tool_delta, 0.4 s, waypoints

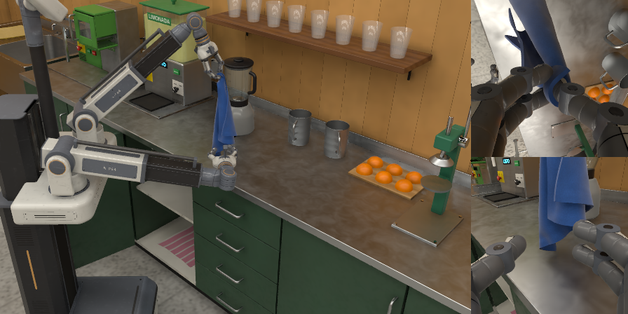R -47 1020 1880, -10 3 99, 99 0 10, 40, tips 0 -29 146, 12 28 146, -12 28 146. L -68 760 2067, 38 93 -2, 72 -28 64, 0, tips 0 6 146, 12 -5 147, -12 -5 147. Camera 2073, 0 49 87, 100 -1 0

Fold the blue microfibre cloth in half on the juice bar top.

R500500500500500500501t500500500i500500500m500500500 L500500500500500500500t500476486i500519490m500518491
